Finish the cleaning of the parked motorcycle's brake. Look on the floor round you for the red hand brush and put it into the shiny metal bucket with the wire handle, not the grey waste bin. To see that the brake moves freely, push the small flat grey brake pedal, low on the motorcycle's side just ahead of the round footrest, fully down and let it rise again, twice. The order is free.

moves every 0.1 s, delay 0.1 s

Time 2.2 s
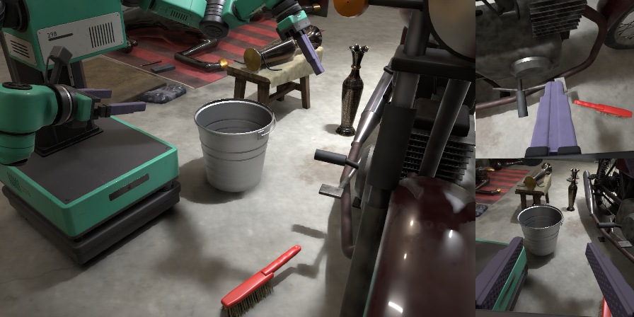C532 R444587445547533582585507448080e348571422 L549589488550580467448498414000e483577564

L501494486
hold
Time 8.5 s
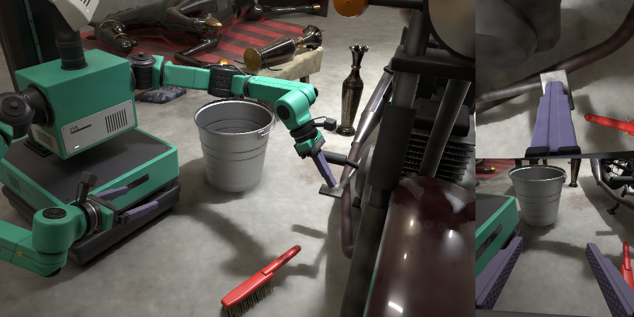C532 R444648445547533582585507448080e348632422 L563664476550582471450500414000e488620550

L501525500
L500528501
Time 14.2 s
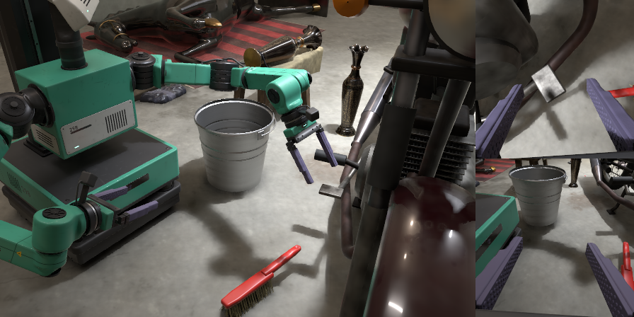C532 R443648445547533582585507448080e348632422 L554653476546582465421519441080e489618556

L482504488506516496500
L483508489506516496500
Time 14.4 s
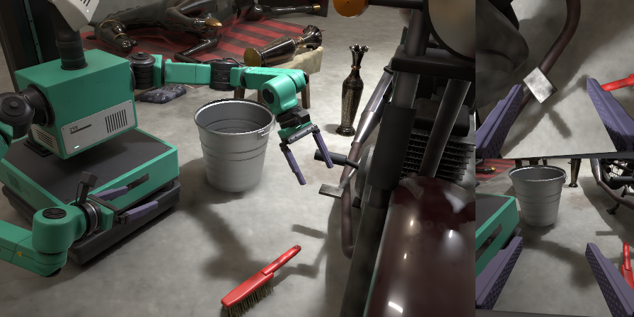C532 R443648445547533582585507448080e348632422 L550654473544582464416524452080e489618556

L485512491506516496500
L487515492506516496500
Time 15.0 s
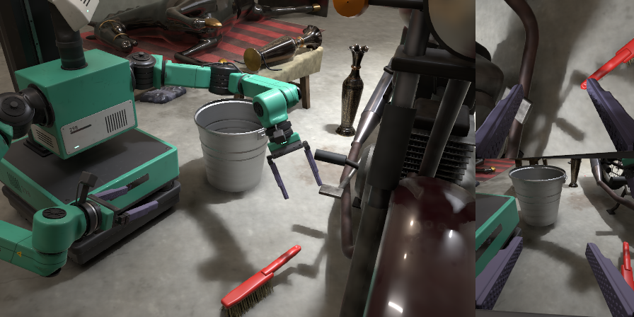C532 R444648445547533582585507448080e348632422 L542663468538583460408537489080e488621557

L492522495505516495500
L492522495505516495500
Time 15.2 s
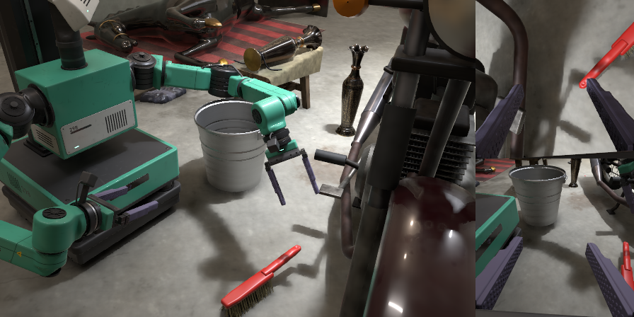C532 R444648445547533582585507448080e348632422 L540668467537583459409541502080e488623557

L492521495505516495500
L492522495505516495500
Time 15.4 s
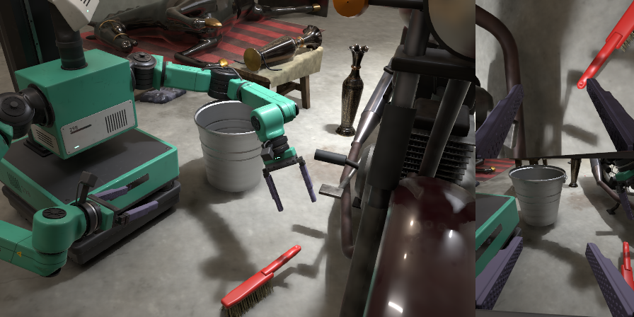C532 R443648445547533582585507448080e348632422 L538673465535584458411544514080e488625556

L492522495504516495500
L491522495504516494500
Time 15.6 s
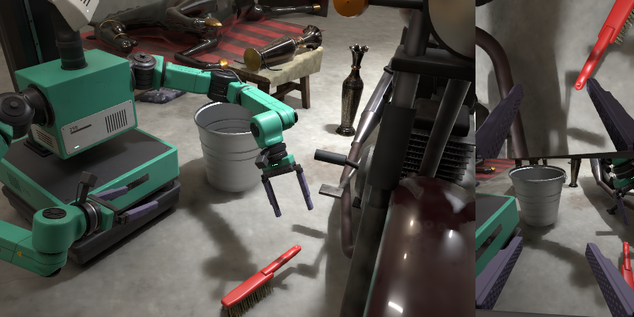C532 R443648445547533582585507448080e348632422 L537678464533584457416547527080e488626556

L492521495504516494500
L492522496505516494500
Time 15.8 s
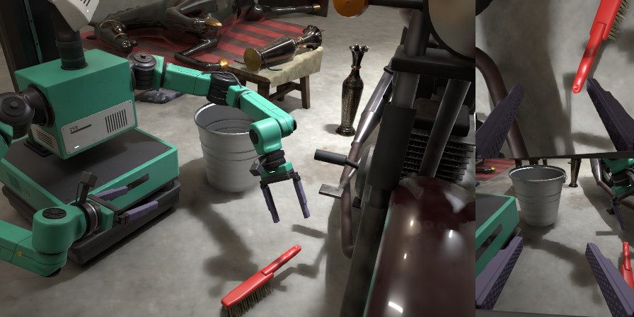C532 R443648445547533582585507448080e348632422 L535682463531584456421549538080e487628556

L492522496504516495500
L492521495504516495500
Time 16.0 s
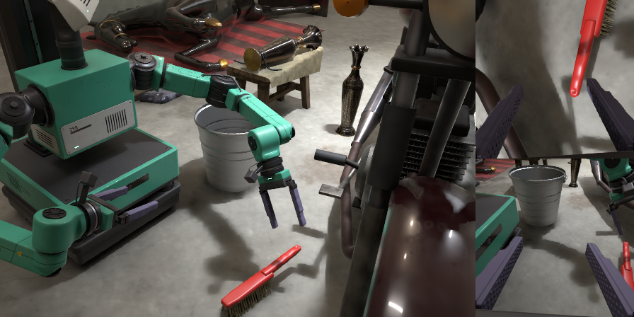C532 R443648445547533582585507448080e348632422 L533687462530585455429551549080e487630555

L493518496503514495500
L496511498502509497500
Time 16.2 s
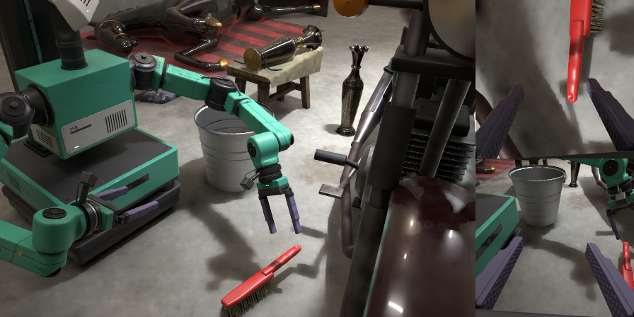C532 R443648445547533582585507448080e348632422 L532692461527585454437551559080e486632554

L498503499
hold
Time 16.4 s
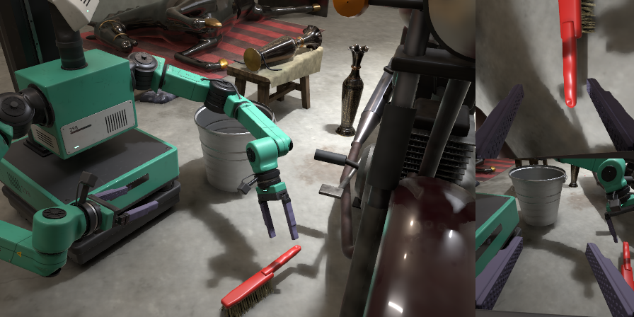C532 R444648445547533582585507448080e348632422 L531695461526585454443552564080e486633553

hold
hold
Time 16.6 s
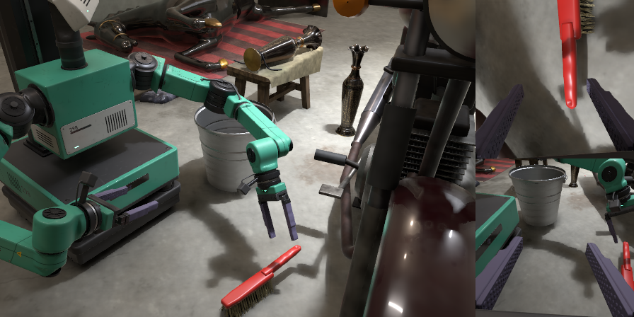C532 R443648445547533582585507448080e348632422 L530695461526585454444552564080e486633553

hold
hold
L500498500
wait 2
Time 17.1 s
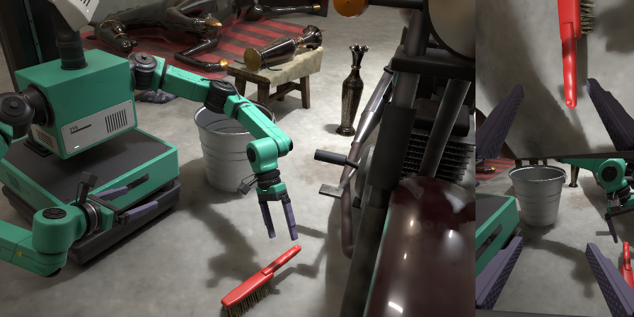C532 R443648445547533582585507448080e348632422 L531695461526585454443552564080e486633553

hold
L499511497
L499523493
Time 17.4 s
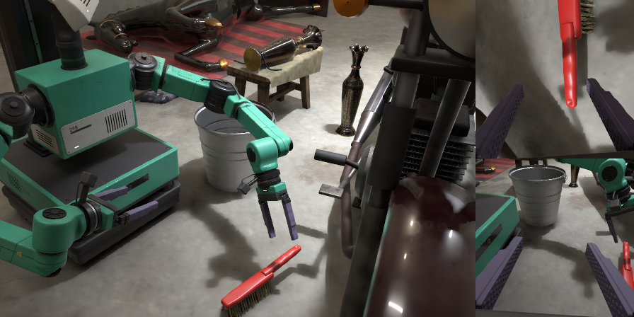C532 R443648445547533582585507448080e348632422 L531695461526585454443552564080e486633553

L500531491
L502531490
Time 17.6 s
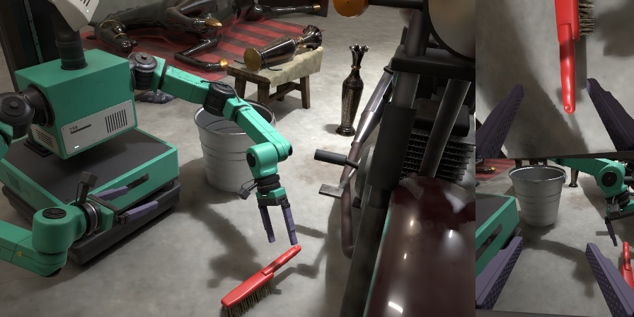C532 R443648445547533582585507448080e348632422 L530700459525585454443552564080e485635551

L502530490
L503527491
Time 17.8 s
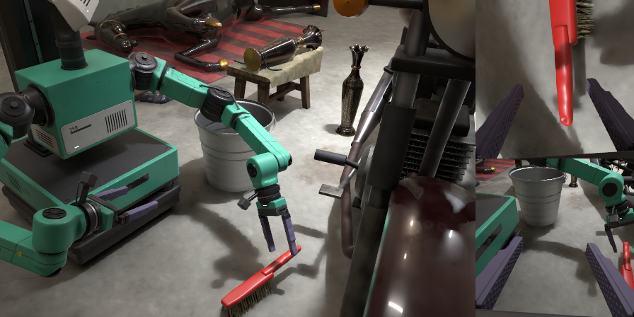C532 R444648445547533582585507448080e348632422 L531707457525585454443551564080e483638546

L504523493
L504518494
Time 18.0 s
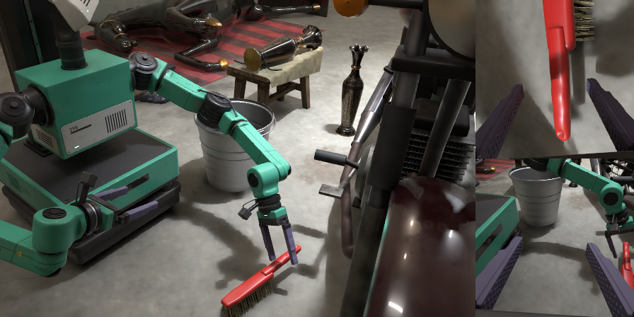C532 R443648445547533582585507448080e348632422 L531713455525585454443551564080e481640542

L502510497
hold
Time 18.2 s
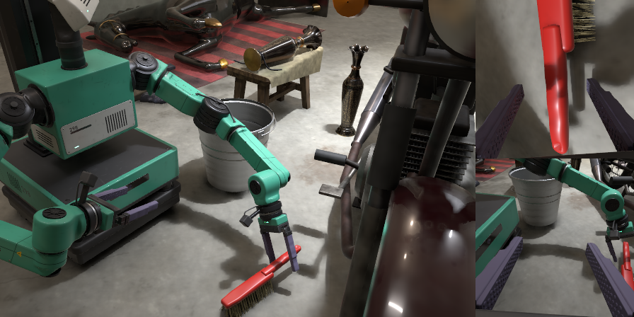C532 R443648445547533582585507448080e348632422 L532717454525585454443551564080e479642537

hold
L500498500500500499460
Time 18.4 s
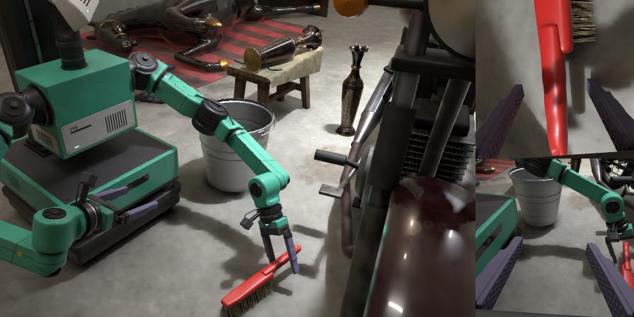C532 R443648445547533582585507448080e348632422 L532718453525585454443552564080e478643537

L500499500500500499460
L500499500500500500460
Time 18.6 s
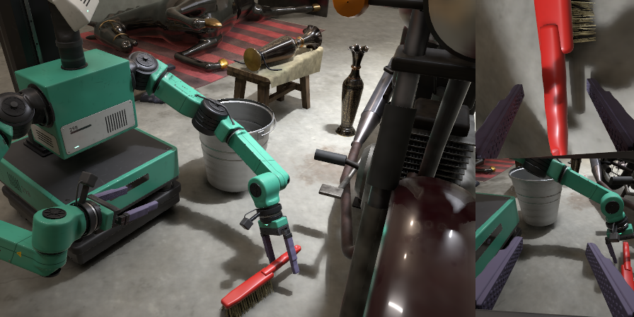C532 R443648445547533582585507448080e348632422 L532718453526585454444552564080e479643537

L499499500500500500460
L499498500500500500460
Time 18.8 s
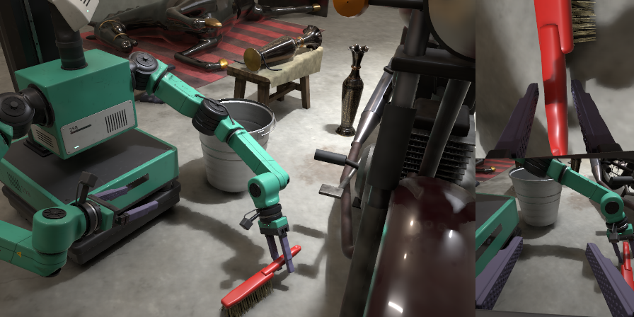C532 R443648445547533582585507448080e348632422 L532718453526585454444552564040e478643537

L500499500
hold
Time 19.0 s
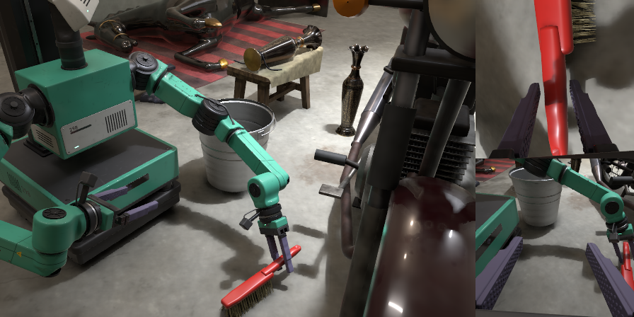C532 R443648445547533582585507448080e348632422 L532718453526585454444552564030e479643537

hold
hold
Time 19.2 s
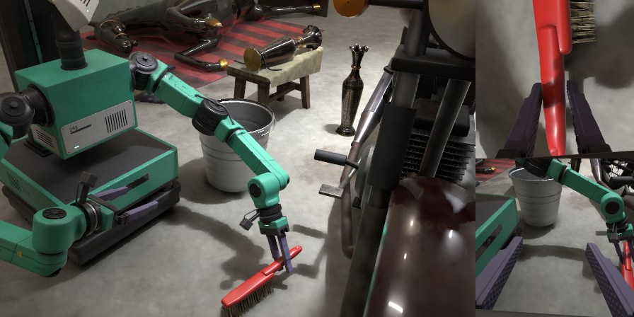C532 R443648445547533582585507448080e348632422 L532718453526585454444552565030e478642536

hold
L499486500
L499473502499500500500
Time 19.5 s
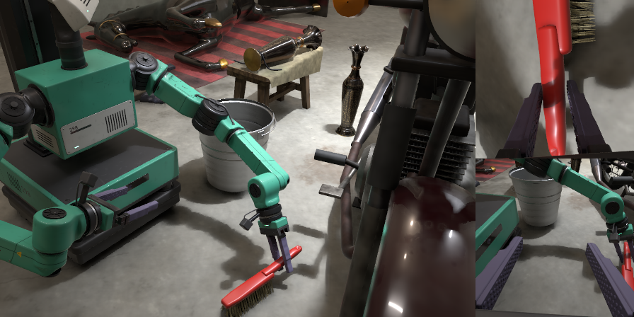C532 R443648445547533582585507448080e348632422 L532718453526585454444552565030e478642536

L499463514500500498500
L497459527501500495500
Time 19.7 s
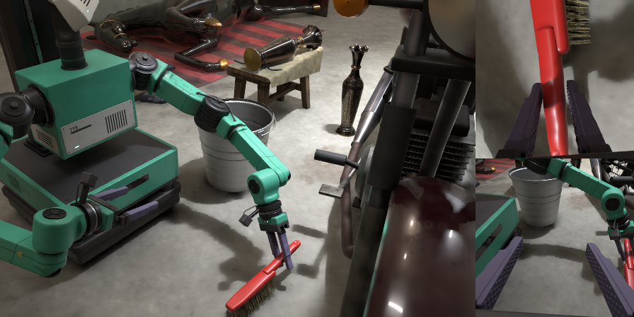C532 R444648445547532582585507448080e348632422 L532713453527585454444552564030e481640540

L496457534502500494500
L496458536503500494500
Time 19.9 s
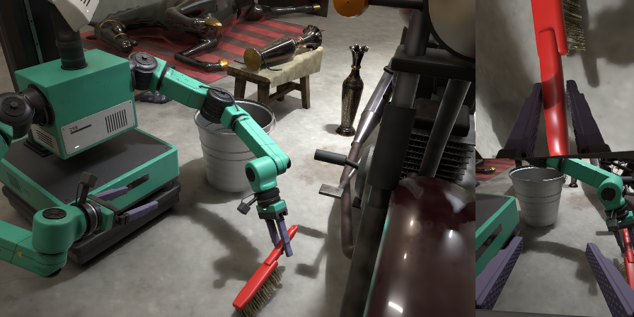C532 R443648445547532582585507448080e348632422 L532705459530584455446554565028e484636549

L496459538503500495500
L495459539503500495500
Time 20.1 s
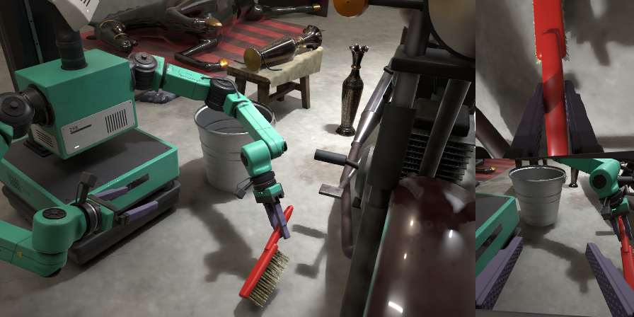C532 R443648445547532582585507448080e348632422 L531696466535583457449555566022e486631559

L495460539503500494500
L496460539503500494500
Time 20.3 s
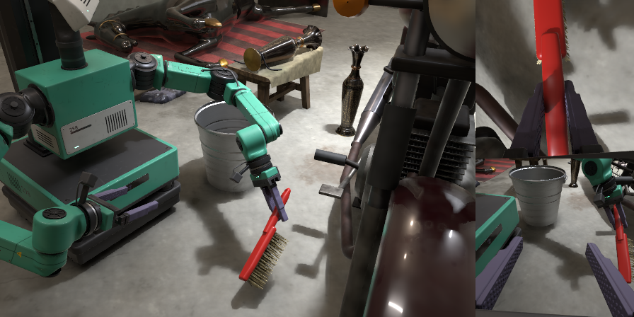C532 R443648445547532582585507448080e348632422 L530688475538583459452556567022e486627568

L496461540504500494500
L496460540504500494500
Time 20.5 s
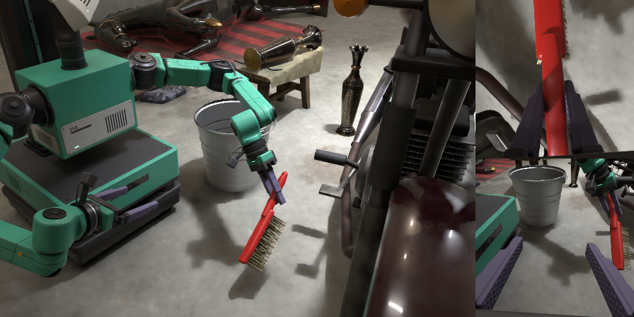C532 R444648445547532582585507448080e348632422 L529680483542582461455557569022e485623576

L496460541505499494500
L495460541505499494500
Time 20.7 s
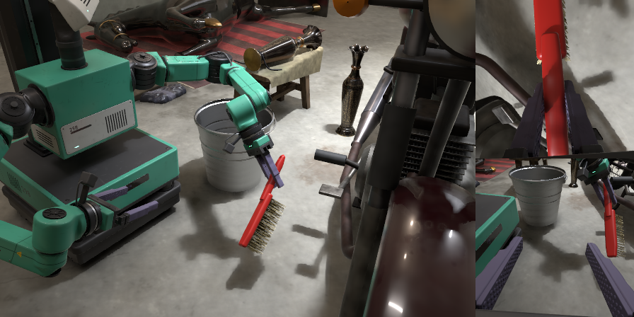C532 R444648445547532582585507448080e348632422 L528672492546581463458556571022e482619583

L495461540505499494500
L496461540505499495500
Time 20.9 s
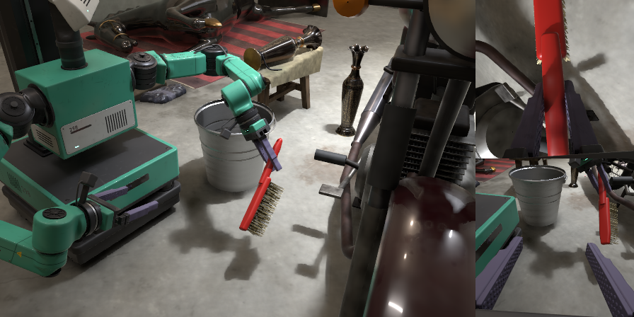C532 R444648445547532582585507448080e348632422 L527663500550580467460555573022e479616590

L496460541506499495500
L496460541506499495500
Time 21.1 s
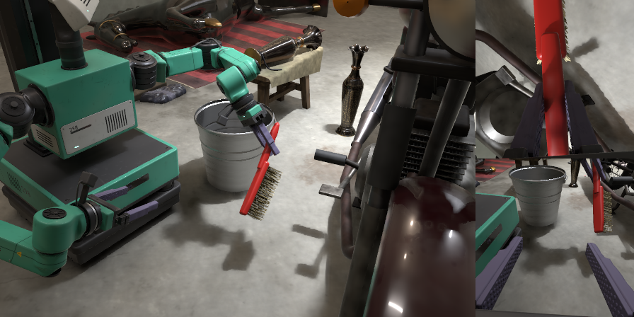C532 R444648445547532582585507448080e348632422 L526655509553579470462554575022e475614596

L495460541506499495500
L495461541507499495500
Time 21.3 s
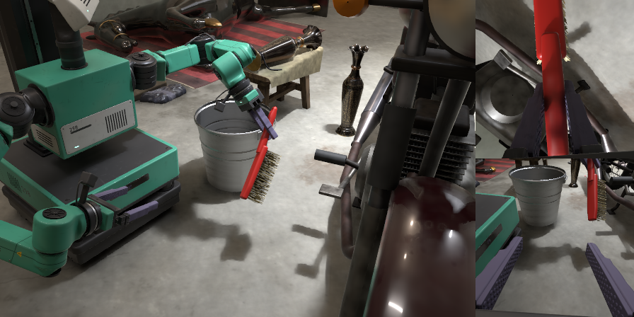C532 R444648445547532582585507448080e348632422 L525647518556578474464552578022e470612601

L495461541507499495500
L496461542507498495500
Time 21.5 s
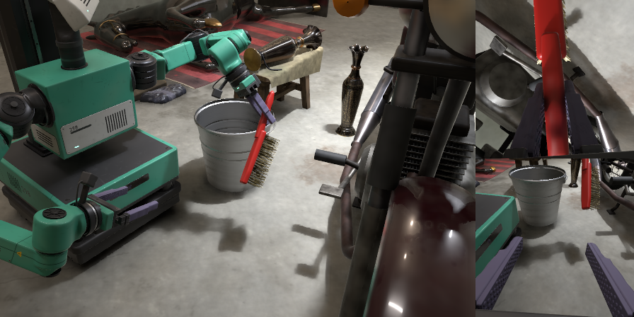C532 R444648445547532582585507448080e348632422 L524639526559578478465549580022e465610605

L495462543507498496500e483502512
L494464545508498496500
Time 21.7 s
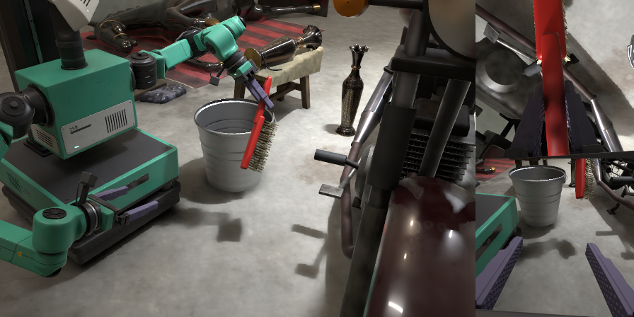C532 R444648445547532582585507448080e348632422 L523631535562576483466546582022e461609608

L494468548508498496500
L494472550508498496500
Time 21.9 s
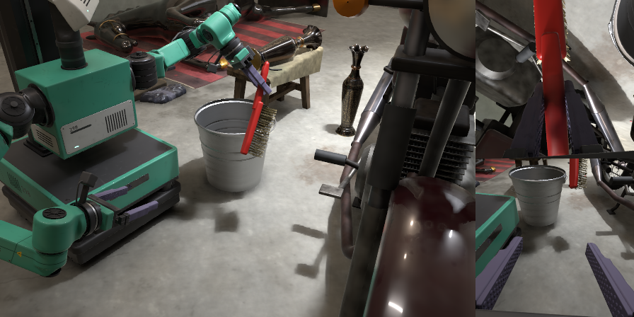C532 R444648445547533582585507448080e348632422 L521624544564576488467541585022e457610610

L493477552509499497500
L492481553509499498500
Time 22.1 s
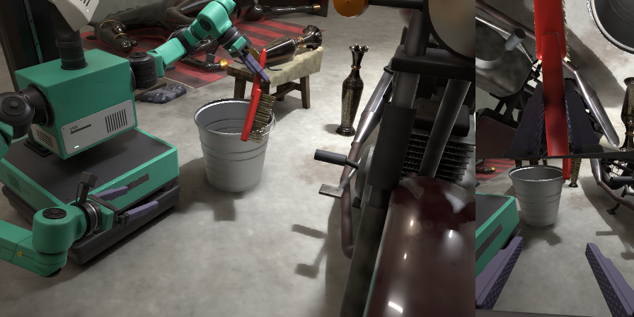C532 R444648445547533582585507448080e348632422 L520618555567574494467537587022e452611613

L493486554509498498500e471507510
L493489552508498498500e472510508
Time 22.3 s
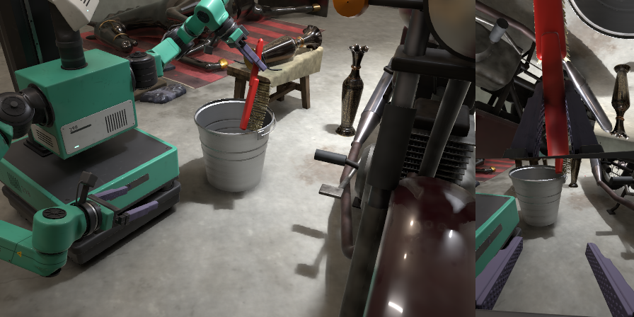C532 R444648445547533582585507448080e348632422 L519615566568574499467531589022e445611616

L494493542506498499500
L495495530505499499500
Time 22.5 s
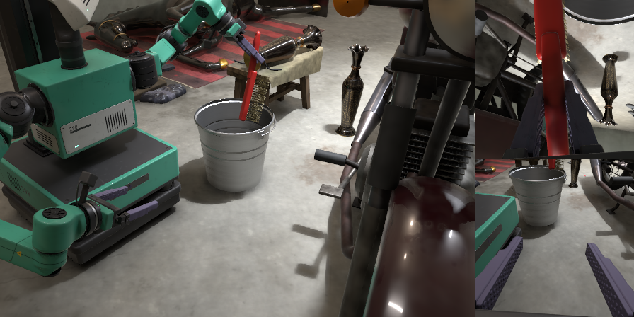C532 R444648445547533582585507448080e348632422 L517613577569572505467526591022e439613617

L497496516
L498497506
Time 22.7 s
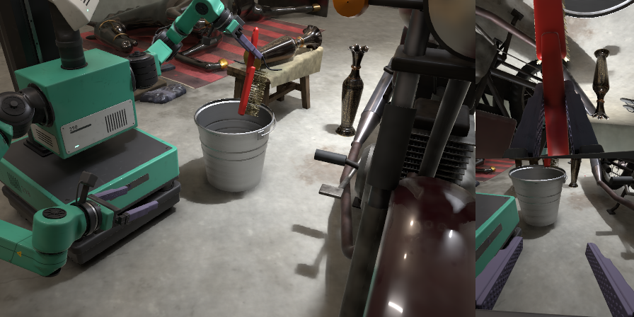C532 R444648445547533582585507448080e348632422 L516612584569572508466523591022e435614618

hold
hold
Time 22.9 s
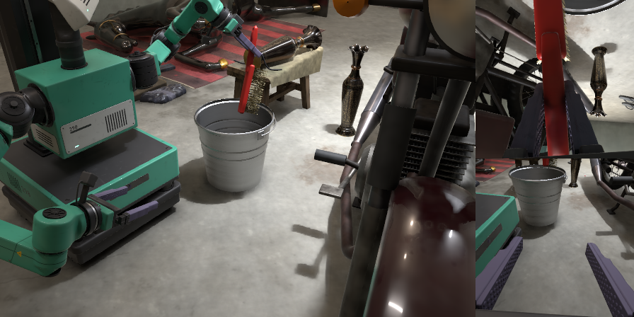C532 R444648445547533582585507448080e348632422 L516612585569572508466522591022e435614618

L498510501501499505500
L497523502503498509500
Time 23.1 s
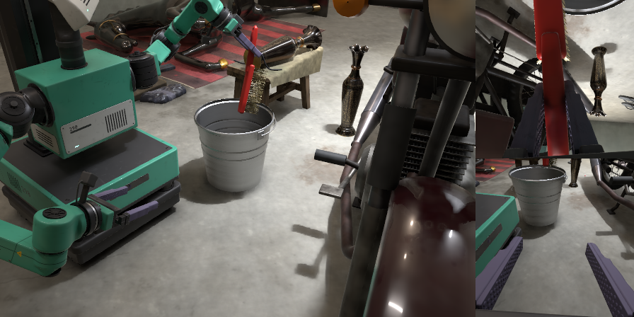C532 R444648445547533582585507448080e348632422 L516612585569572508466522591022e435614618

L495534502504498513500
L493540502503498516500e503497500
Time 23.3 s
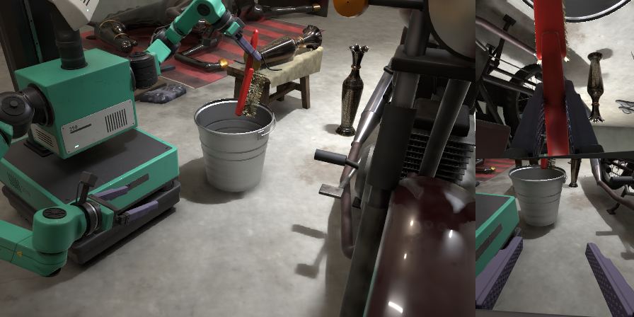C532 R444648445547533582585507448080e348632422 L516617585564576511463518591022e434613618

L493543501502498517500e506497499
L493544501501499517500e505496499
